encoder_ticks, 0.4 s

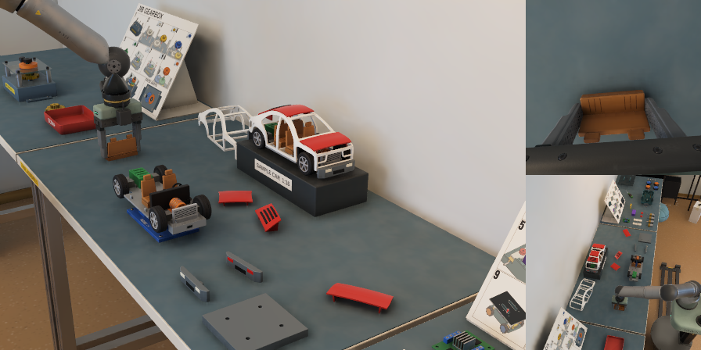R joints -52 49 -50 105 49 51 -115, 530 139 21, 0 0 -100, 100 4 0, 79. Torso joints 524. Base. Camera -82 -1468 671, 50 77 -39, 84 -54 0
1455,2607,1478,3243,2606,2624,744,79,524,0,0,2048

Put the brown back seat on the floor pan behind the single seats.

1448,2594,1469,3246,2595,2630,756,69,524,0,0,2048
